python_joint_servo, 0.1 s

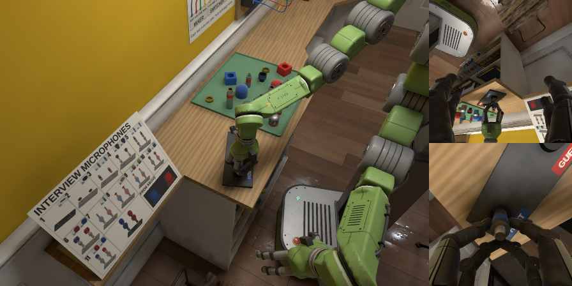R joints -45 32 14 38 149 101 -26, 461 184 69, 1 0 -100, -77 -63 -1, 18, tips 18 -17 146, 18 18 146, -18 4 146, -18 -6 146. L joints 69 -7 58 50 134 162 -101, 303 503 181, 26 -43 -87, 85 52 0, 126, tips 18 74 147, 18 -74 147, -18 -74 147, -18 74 147. Torso joints 835. Base. Camera 435 830 946, 12 -64 -76, -98 -20 0
right.servo_j([-0.785, 0.564, 0.241, 0.662, 2.597, 1.757, -0.445])
right.gripper.move(0.018)
right.move_thumb(0.018, -0.017, 0.146)
right.move_index(0.018, 0.018, 0.146)
right.move_middle(-0.018, 0.004, 0.146)
right.move_ring(-0.018, -0.006, 0.146)
left.servo_j([1.207, -0.126, 1.016, 0.876, 2.342, 2.830, -1.763])
left.gripper.move(0.126)
left.move_thumb(0.018, 0.074, 0.147)
left.move_index(0.018, -0.074, 0.147)
left.move_middle(-0.018, -0.074, 0.147)
left.move_ring(-0.018, 0.074, 0.147)
torso.move(0.835)
base.move(0.000, 0.000, 0.000)

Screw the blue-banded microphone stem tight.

right.servo_j([-0.783, 0.588, 0.212, 0.655, 2.603, 1.742, -0.275])
right.gripper.move(0.004)
right.move_thumb(0.019, 0.004, 0.136)
right.move_index(0.018, -0.011, 0.131)
right.move_middle(-0.018, -0.022, 0.128)
right.move_ring(-0.018, 0.021, 0.129)
left.servo_j([1.206, -0.127, 1.017, 0.876, 2.341, 2.831, -1.763])
